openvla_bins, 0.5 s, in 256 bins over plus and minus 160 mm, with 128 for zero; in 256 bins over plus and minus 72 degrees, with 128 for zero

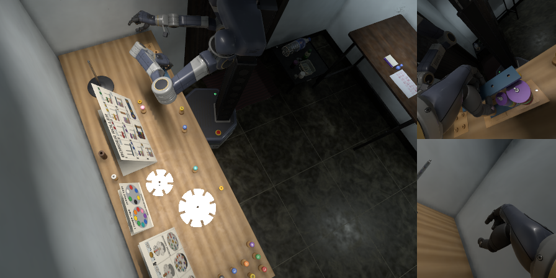R -437 -657 1498, -84 23 49, -54 -26 -80, 25, tips 15 19 124, 15 75 126, 7 44 74, -10 40 66, -22 39 60. L -258 -385 1459, -13 34 93, -89 38 -26, 19, tips 17 -23 107, 17 -69 107, 7 -45 63, -10 -43 56, -22 -42 51. Base. Camera 1393, 13 -35 -93

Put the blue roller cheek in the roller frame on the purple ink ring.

128 128 128 128 128 128 66 128 128 128 128 128 128 128 128 128 128 128 128 128 128 128 128 128 130 128 128 128 11 127 128 128 128 128 128 128 128 128 128 128 128 128 128 128 128 128 128
